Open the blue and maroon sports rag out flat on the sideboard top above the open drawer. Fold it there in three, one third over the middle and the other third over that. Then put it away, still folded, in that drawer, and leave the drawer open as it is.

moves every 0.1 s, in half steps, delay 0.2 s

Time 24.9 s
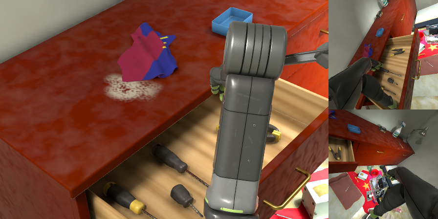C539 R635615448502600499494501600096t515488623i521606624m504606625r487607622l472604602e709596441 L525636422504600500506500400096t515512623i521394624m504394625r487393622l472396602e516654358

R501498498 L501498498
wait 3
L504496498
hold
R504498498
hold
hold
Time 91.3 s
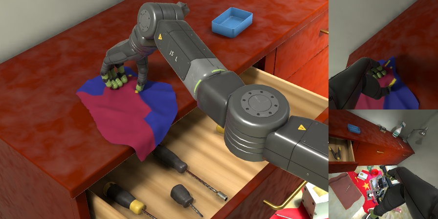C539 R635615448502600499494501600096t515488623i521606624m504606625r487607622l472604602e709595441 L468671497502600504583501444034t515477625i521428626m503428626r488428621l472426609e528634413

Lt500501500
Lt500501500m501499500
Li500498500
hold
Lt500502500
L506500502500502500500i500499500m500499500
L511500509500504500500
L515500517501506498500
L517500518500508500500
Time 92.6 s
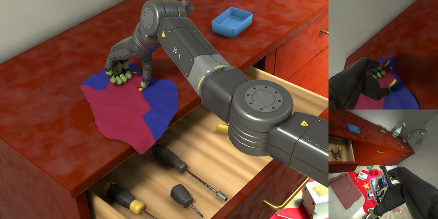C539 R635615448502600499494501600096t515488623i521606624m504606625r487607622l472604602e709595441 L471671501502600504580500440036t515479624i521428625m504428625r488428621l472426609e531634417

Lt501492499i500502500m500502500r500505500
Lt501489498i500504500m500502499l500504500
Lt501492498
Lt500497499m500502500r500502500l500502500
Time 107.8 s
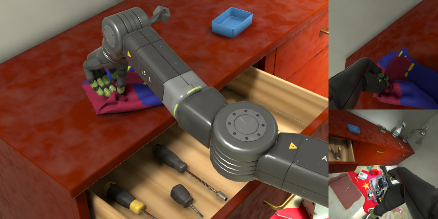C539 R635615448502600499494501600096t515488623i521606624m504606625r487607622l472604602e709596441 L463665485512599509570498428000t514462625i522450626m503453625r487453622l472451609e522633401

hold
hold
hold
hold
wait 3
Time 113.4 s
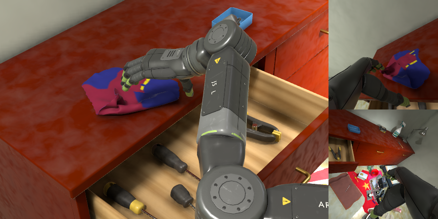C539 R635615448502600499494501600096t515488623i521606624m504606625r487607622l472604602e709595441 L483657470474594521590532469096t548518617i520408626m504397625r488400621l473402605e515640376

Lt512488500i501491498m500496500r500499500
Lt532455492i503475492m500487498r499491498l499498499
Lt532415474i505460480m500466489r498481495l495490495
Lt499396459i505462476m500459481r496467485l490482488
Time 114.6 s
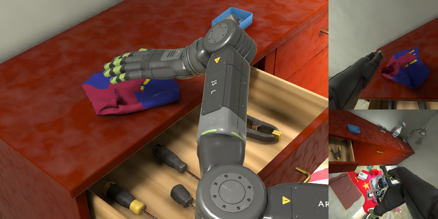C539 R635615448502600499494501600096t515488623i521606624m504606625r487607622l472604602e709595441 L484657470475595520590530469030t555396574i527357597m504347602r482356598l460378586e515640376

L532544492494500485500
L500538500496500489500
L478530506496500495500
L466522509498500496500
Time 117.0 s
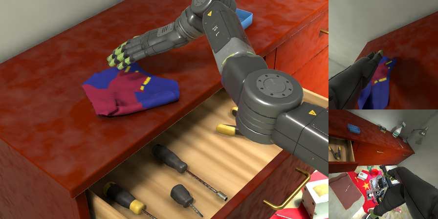C539 R635616448502600499494501600096t515488623i521606624m504606625r487607622l472604602e709595441 L484669508486599510599515491030t556396574i527357597m504347602r482355597l460377585e538632425

hold
hold
L491522488504494501500
L480546480508488499500
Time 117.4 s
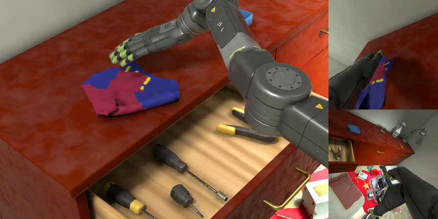C539 R635615448502600499494501600096t515488623i521606624m504606625r487607622l472604602e709595441 L483669509486598511599515492030t556396574i527357597m504347602r482355597l460377585e539632426

L479556479
L490546487503496500500
L499524494
L502508497
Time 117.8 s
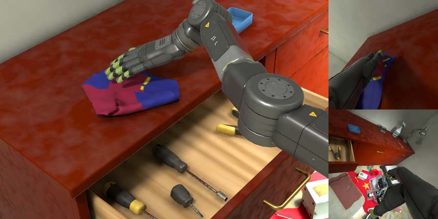C539 R635615448502600499494501600096t515488623i521606624m504606625r487607622l472604602e709595441 L480679506486598513599515498030t556396574i527357597m504347602r482355597l460377585e535636423

hold
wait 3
L502498497
L502500497
L502502497
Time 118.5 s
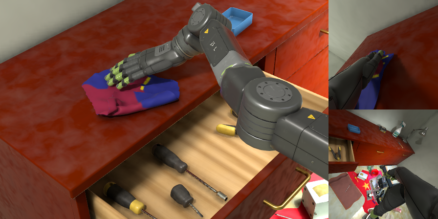C539 R635615448502600499494501600096t515488623i521606624m504606625r487607622l472604602e709595441 L480680506485598513599515498030t556396574i527357597m504347602r482355597l460377585e535637423

L502502497
L502502497m501500500
L503502502500504500500
L506500509501510498500m500501502
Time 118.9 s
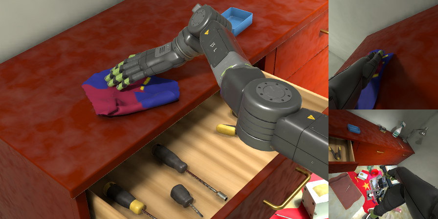C539 R635615448502600499494501600096t515488623i521606624m504606625r487607622l472604602e709595441 L480681506485598513599515498030t556396574i527357597m504346601r482355597l460377585e535637423

L508500519501520498500
L509500527500528497500
L508500532498534499500m501503504
L511500531500536500500
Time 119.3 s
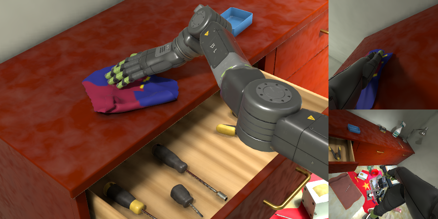C539 R635615448502600499494501600096t515488623i521606624m504606625r487607622l472604602e709595441 L481682509486598515598515489031t556396574i527357597m504344599r482354597l460377585e535638423

L512500527501536498500m501503504r501502502
L515500524501536498500m501503503
L515500519500536497500
L520500513500536497500
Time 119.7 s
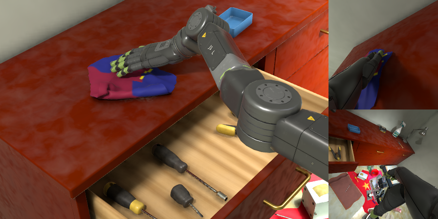C539 R635615448502600499494501600096t515488623i521606624m504606625r487607622l472604602e709595441 L482682515489598517594516469031t556396574i527357597m504344600r482354597l460377585e535638423

L522502507500536497500m502502502
L523502503500536497500
L525500497500538497500m502502501
L529500492498538496500m502502500
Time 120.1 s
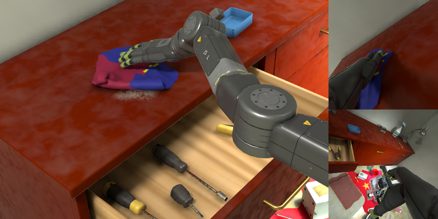C539 R635615448502600499494501600096t515488623i521606624m504606625r487607622l472604602e709596441 L486682519494598519581516444030t556396574i527357597m504345601r483355597l460377585e531639418

L530500487498536496500m502501499r499501501
L528500486498536496500m501500498
L526500482498536496500m501502501r500502502
L526500479500538497500m500504503
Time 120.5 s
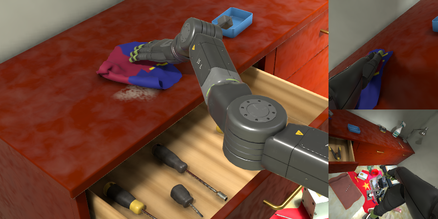C539 R635615448502600499494501600096t515488623i521606624m504606625r487607622l472604602e709596441 L492682519499598520565516426030t556396574i527357597m505345599r482355596l460377585e527640412

L525500477500536497500m500504504r501503504
L524500475498536499500m500504504
L519502475497536498500m500503504
L518502473497536498500m500503504
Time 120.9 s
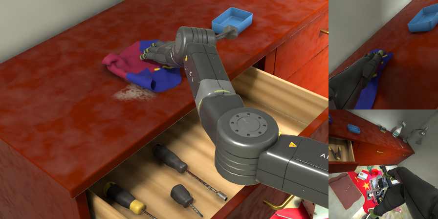C539 R635615448502600499494501600096t515488623i521606624m504606625r487607622l472604602e709595441 L497682515504598520544516412030t556396574i527357597m505346599r482354596l460377585e523641405

L515502471497536498500m500503505r500503503
L516502469497536498500m500505506
L512504469497536498500m500505507
L510504467497538498500m500504506r501502503
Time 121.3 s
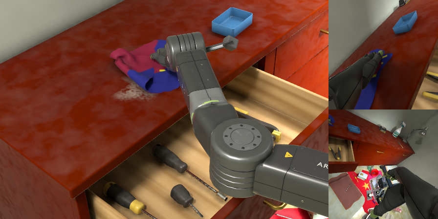C539 R635615448502600499494501600096t515488623i521606624m504606625r487607622l472604602e709596441 L500682511509598518521516404030t556396574i527357597m505346600r482355597l460377585e521642400

L508504466496538499500r501502503
L508504466496536499500
L506504466496536499500m501505506
L502504464496536499500m501506506
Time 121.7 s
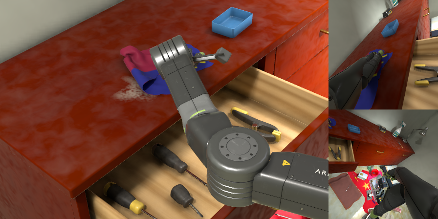C539 R635615448502600499494501600096t515488623i521606624m504606625r487607622l472604602e709596441 L502682505513598516496517401031t556396574i527357597m504345600r482355597l460377585e520644398

L501504466494538501500m501506507
L501504466494538501500
L502504471494534501500
L501504476494526501500
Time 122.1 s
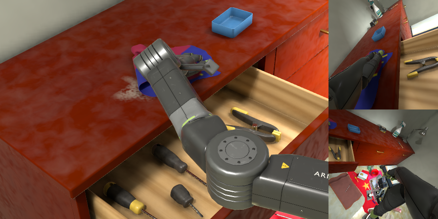C539 R635615448502600499494501600096t515488623i521606624m504606625r487607622l472604602e709596441 L503682499516598513475517405030t556396574i527357597m504346601r482355598l460377585e520644398

L501504483494518501500m502507507r501502502
hold
hold
L504504495m501507507r501502501
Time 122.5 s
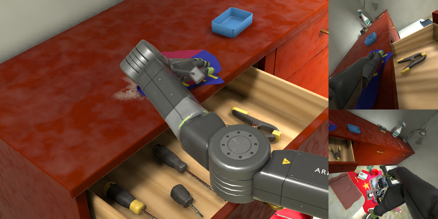C539 R635615448502600499494501600096t515488623i521606624m504606625r487607622l472604602e709596441 L503682495518598510457517411030t556396574i527357597m504346601r482356598l460377585e522644402

hold
L501494498497500500500
L501474496492496501500r500501501
L502454491488488503500e500466503
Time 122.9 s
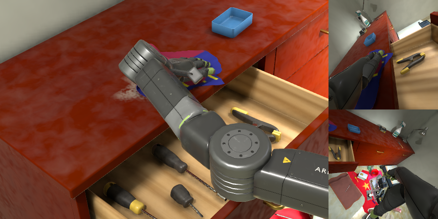C539 R635615448502600499494501600096t515488623i521606624m504606625r487607622l472604602e709596441 L503682495519598510457517411030t556396574i527357597m505346601r483356598l460377585e522644402

L495442484490478503500m500502503r499499499e493458477
L484444478496468502500m499496496r499498499e486464459
L477458477500462500500m499495495
L475472483500462500500m499496495r500499499
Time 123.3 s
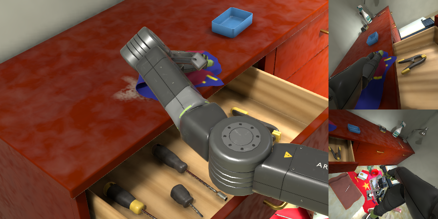C539 R635615448502600499494501600096t515488623i521606624m504606625r487607622l472604602e709595441 L501673493517598507467512406027t556396574i527357597m506352608r483357599l460377585e520637397

L473486487500464500500
L473494487500464500500
L471500485500462500500
L473504489500464500500
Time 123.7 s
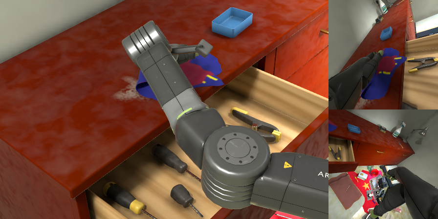C539 R635615448502600499494501600096t515488623i521606624m504606625r487607622l472604602e709596441 L495669490515598511493512401029t556396574i527357597m504347602r483355597l460377585e518637389

L477514507500468500500
L481526525499476502500
L490524543499486502500
L500516550502492501500
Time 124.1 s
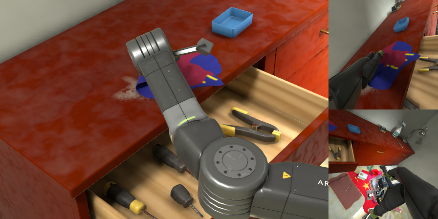C539 R635615448502600499494501600096t515488623i521606624m504606625r487607622l472604602e709595441 L489670489513598514516512402029t556396574i527357597m504347602r483355597l460377585e517637386

L505506552
L506504548
L509504547
L510504546
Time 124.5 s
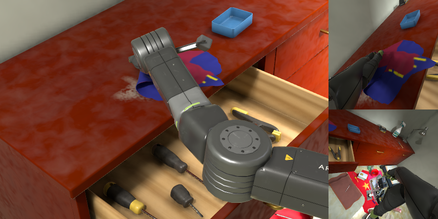C539 R635615448502600499494501600096t515488623i521606624m504606625r487607622l472604602e709596441 L488675499512598514523511403029t556396574i527357597m504347602r483355597l460377585e520636396

L510506540
L509508534
L507504523
L509494512499498502500
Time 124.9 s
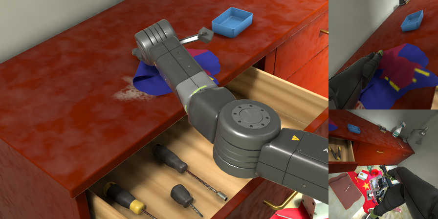C539 R635615448502600499494501600096t515488623i521606624m504606625r487607622l472604602e709595441 L489677510511598514523512403029t556396574i527357597m504347602r483355597l460377585e526636410

L514468495499494502500
L527444485500490500500
L543438467500484500500
L556452453500478500500
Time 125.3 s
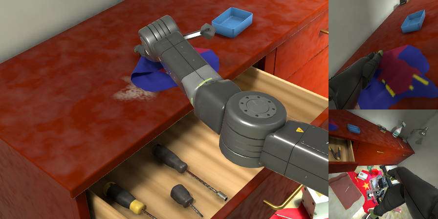C539 R635615448502600499494501600096t515488623i521606624m504606625r487607622l472604602e709595441 L491676512511598514524511404029t556396574i527357597m504347602r483355597l460377585e527635411

L566472437500474500500e466500416
L575490429500472500500
L581504424500470500500
L581512424498470499500
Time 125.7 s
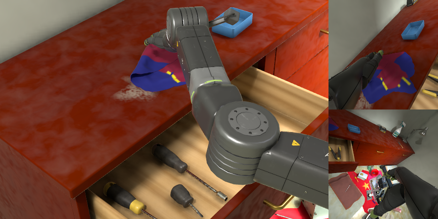C539 R635615448502600499494501600096t515488623i521606624m504606625r487607622l472604602e709596441 L502666502508598516540512409029t556396574i527357597m504347602r483355597l460377585e519632391

L580524425498470499500
L578532428498472499500
L557528448498480499500
hold
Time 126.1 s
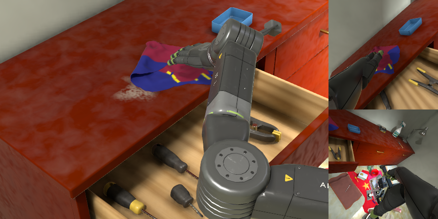C539 R635615448502600499494501600096t515488623i521606624m504606625r487607622l472604602e709596441 L517670487504598518559513420029t556396574i527357597m504347602r483355597l460377585e516637379

L506502495
hold
L501498498498500499500
L497502500
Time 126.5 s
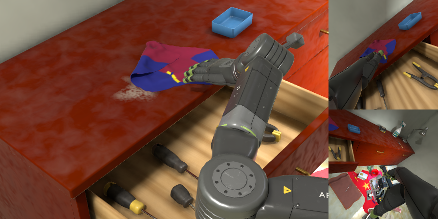C539 R635615448502600499494501600096t515488623i521606624m504606625r487607622l472604602e709596441 L523673482503598518564512424029t556396574i527357597m504347602r483355597l460377585e516638378

L487518510500502503500
L479534517
L481538518500502503500
L489528511
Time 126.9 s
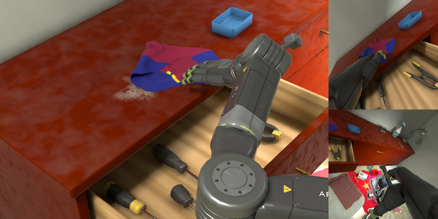C539 R635615448502600499494501600096t515488623i521606624m504606625r487607622l472604602e709596441 L521675484502598518563512423029t556396574i527357597m504347602r483355597l460377585e516638379

L496512505
hold
hold
hold
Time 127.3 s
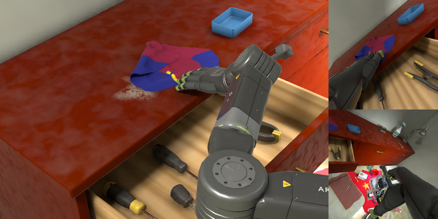C539 R635615448502600499494501600096t515488623i521606624m504606625r487607622l472604602e709596441 L518681486502598518563513423030t556396574i527357597m504346601r483355597l460377585e516638380

hold
L501500498
Lm500501502
L502502497
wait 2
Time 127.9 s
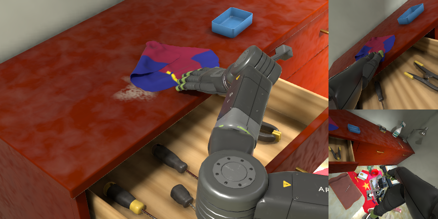C539 R635615448502600499494501600096t515488623i521606624m504606625r487607622l472604602e709596441 L518681486502598518563513423030t556396574i527357597m505345601r483355597l460377585e516638380

L500500497498502499500m500503504
L491500488500508500500r500501501
L481502475501514498500
L468502460501522498500m499504504
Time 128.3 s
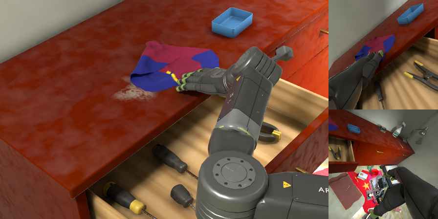C539 R635615448502600499494501600096t515488623i521606624m504606625r487607622l472604602e709596441 L518681486501598518562514423031t556396574i527357597m504345600r483355597l460377585e516638380

L459500448498528499500r499500501
L454500442498530499500
L454502442498530499500m498504504
L452502441498530499500r500500499
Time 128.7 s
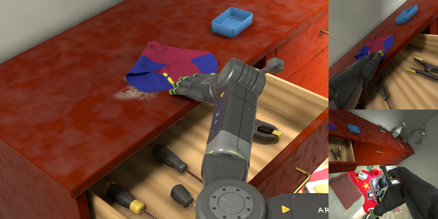C539 R635615448502600499494501600096t515488623i521606624m504606625r487607622l472604602e709596441 L512681478504598519548515413030t556396574i527357597m505346601r482354597l460377585e515647366

L451502440497530498500m498505505r500499498
L448502440497528498500r500500499
L444502445497528498500r500501501
L440502449498530499500m498505506
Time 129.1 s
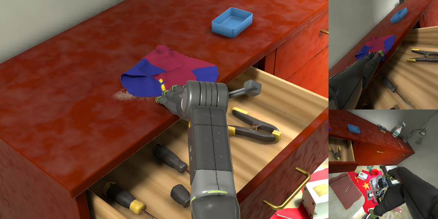C539 R635615448502600499494501600096t515488623i521606624m504606625r487607622l472604602e709596441 L502681466508598518528515405030t556396574i527357597m505345600r482354596l460377585e517655357

L442502458498528499500m498506507
L452502468496522499500
L467502477496516499500m498506507r500501501
L483502487m498507507
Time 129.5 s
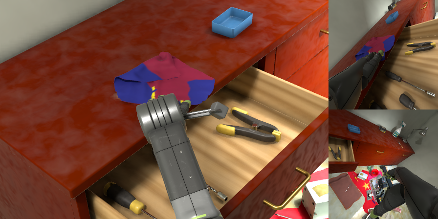C539 R635615448502600499494501600096t515488623i521606624m504606625r487607622l472604602e709596441 L491682458512598517509516402030t556396574i527357597m505345600r482355597l460377585e517658355

Lm498507508r500501502
L500502497496500499500
Lr500501501
L501496498500500500500
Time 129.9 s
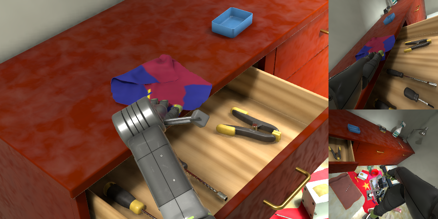C539 R635615448502600499494501600096t515488623i521606624m504606625r487607622l472604602e709596441 L488681456513598516504516401030t556396574i527357597m505346601r482355597l460377585e517657356

L504484498500494503500m498507507
L508468499504488505500
L519460505510480507500r500499499
L527458513517476511500m501497497
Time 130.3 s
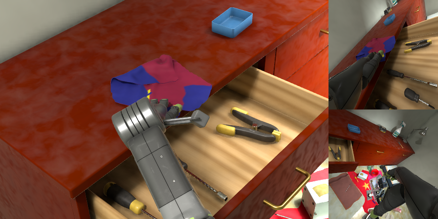C539 R635616448502600499494501600096t515488623i521606624m504606625r487607622l472604602e709596441 L488680456511598517506517402028t556396574i527357597m503351607r482356598l460377585e517658355

L534462518520474513500m502494494
L535462520520472513500
L537468521521472511500
L539474522521472511500
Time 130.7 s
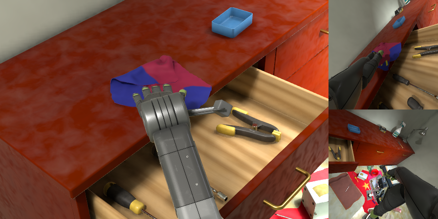C539 R635615448502600499494501600096t515488623i521606624m504606625r487607622l472604602e709596441 L493672459500595530520529406029t556396574i527357597m504348604r482355597l460377585e519662351

L540484520521474511500
L540486520521474511500
L541488522523472513500
L540488523522472514500
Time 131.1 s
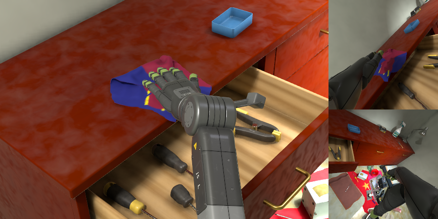C539 R635615448502600499494501600096t515488623i521606624m504606625r487607622l472604602e709596441 L499667464485589542535545417030t556396574i527357597m504347602r482355597l460377585e520664349

L539488525522472514500e489478524
L538486526520474513500e484466533
L538490526521474511500
L539486525521472511500
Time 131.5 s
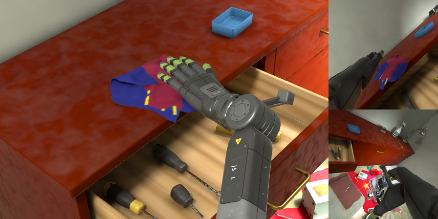C539 R635615448502600499494501600096t515488623i521606624m504606625r487607622l472604602e709596441 L506665469468580551545560433030t556396574i527357597m505347602r482355597l460377585e518661354

L529488517516480509500
L515490507508490506500
L503496500
L501498498500500500500
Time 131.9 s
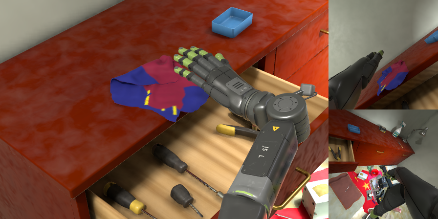C539 R635615448502600499494501600096t515488623i521606624m504606625r487607622l472604602e709596441 L512662474454571554549571449030t556396574i527357597m505347602r482355597l460377585e515653363

hold
Li500500501
L501496498t513511507i498506508m500503504r500501501
Lt523538524i496519518m500516513r501508508l501501502
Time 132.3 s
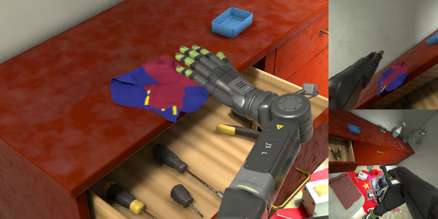C539 R635615448502600499494501600096t515488623i521606624m504606625r487607622l472604602e709596441 L512662474454570554549571450030t556396574i527357597m505347602r482355597l460377585e515653363

Lt510568541i495528522m499531519r503521517l504506508
Lt472588544i496527518m499534517r504527519l509513513
Lt442582527m500530509r504527515l510514513
Li499511505m500518504r502518508l507509508
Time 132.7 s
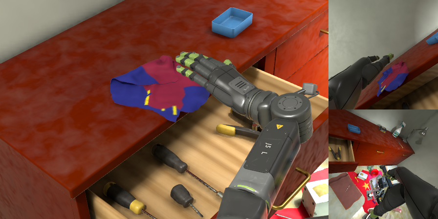C539 R635615448502600499494501600096t515488623i521606624m504606625r487607622l472604602e709596441 L512662474454571554549571449055t575444606i523379617m504370619r484369610l463381590e515653363

Lt474525498r501510504l503504503
Lt488509497l502504503
L497502500t494496500i500505502m500504500r500506501l501505504
L487520507502500501500t496488501i500510501m500510500r500510500l501509505
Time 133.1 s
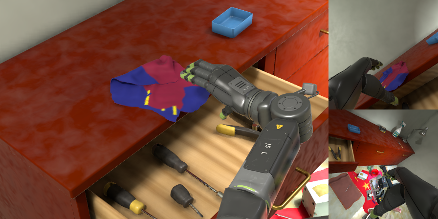C539 R635615448502600499494501600096t515488623i521606624m504606625r487607622l472604602e709596441 L512662474454571554549571449096t520510624i521393624m504393625r487392621l471393600e515653363

L478538516502498501500t499486501i500511501m500512500r500512500l501509505
L473544519502498501500t500494500i500512500m500512500r500511500
L471536521502498501500t500496500i500504500m500505500r500505500l501506503
L469526524t500499500i501500500m500501500r500505500l500503501
